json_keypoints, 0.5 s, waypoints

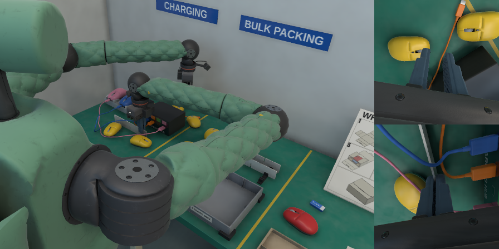R 654 61 38, 0 -1 -100, 95 -30 0, 1. L 900 -41 107, -1 1 -100, -95 -33 0, 20. Base. Camera -251 -452 750, 79 27 -55, 35 -93 4
{"right": {"points": [654.4, 61.7, 157.7, 643.9, 64.2, 37.7, 664.4, 57.9, 37.7]}, "left": {"points": [901.0, -42.1, 226.7, 881.5, -47.8, 106.7, 919.3, -34.8, 106.6]}, "base": [0.0, 0.0, 0.000]}

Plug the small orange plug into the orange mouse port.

{"right": {"points": [654.6, 61.1, 157.8, 644.7, 63.6, 37.9, 663.8, 57.6, 37.8]}, "left": {"points": [890.6, -108.8, 184.6, 870.5, -113.5, 64.7, 909.2, -103.1, 64.5]}}
